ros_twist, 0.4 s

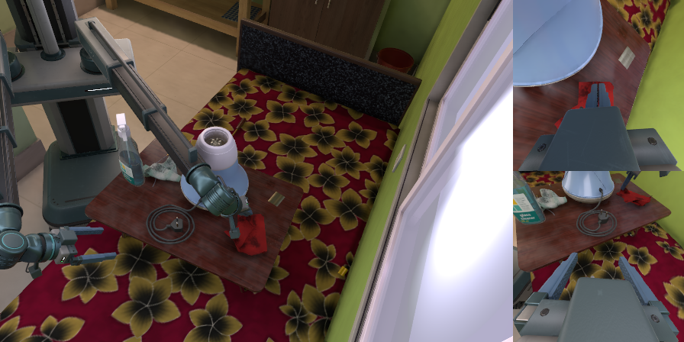R 842 124 304, -24 75 -62, 96 30 -1, 80. L 813 547 255, -28 49 -82, 16 87 47, 2. Camera 1436 264 1245, -60 28 -75, 31 94 10

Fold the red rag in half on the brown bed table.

right_twist: {linear: {x: 0.000, y: 0.000, z: 0.000}, angular: {x: 0.00, y: 0.00, z: 0.00}}
right_gripper: {position: 0.080}
left_twist: {linear: {x: 0.010, y: 0.064, z: 0.049}, angular: {x: 0.33, y: 0.09, z: -0.18}}
left_gripper: {position: 0.000}
